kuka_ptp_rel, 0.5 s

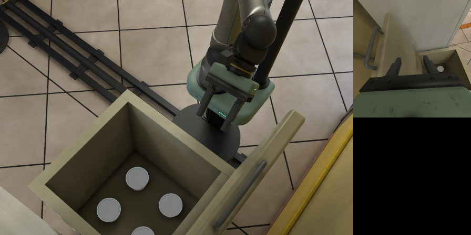R joints -13 -4 21 72 -22 65 40, 481 220 1468, 78 10 -61, 0 -99 -17, 60. Torso joints 505. Camera 876 381 2284, -37 -25 -89, -62 78 4

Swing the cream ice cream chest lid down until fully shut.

PTP_REL {A1 -15.92, A2 20.94, A3 8.69, A4 -30.25, A5 -22.11, A6 17.46, A7 8.25}
GRIP(70.0)
